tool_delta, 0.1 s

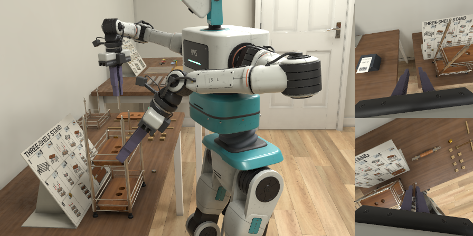R -253 382 1536, 0 100 1, 61 -1 79, 11. L -166 426 1008, -64 77 6, 10 0 100, 32. Base. Camera 729, -1 31 95, 100 4 0

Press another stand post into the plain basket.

R485466498500499482489 L500500500500500500500 B500500500
